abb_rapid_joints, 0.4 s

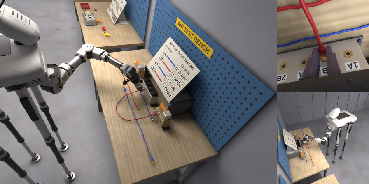R joints -43 97 92 104 -74 -71 -58, 834 -91 918, 45 -6 -89, 12 99 0, 14. Torso joints 610. Base. Camera 298 -894 1880, 38 59 -72, 89 -44 11
MoveAbsJ [-42.9,97.3,91.9,103.6,-73.9,-70.9,-58.0], vmax, fine, tool0;
g_MoveTo 14.0;
Set_torso [610.1];
Set_base [0.0,0.0,0.0];

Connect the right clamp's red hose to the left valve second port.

MoveAbsJ [-41.4,97.2,92.6,100.8,-73.2,-69.5,-57.0], vmax, fine, tool0;
g_MoveTo 0.0;
Set_base [-0.2,0.0,0.0];
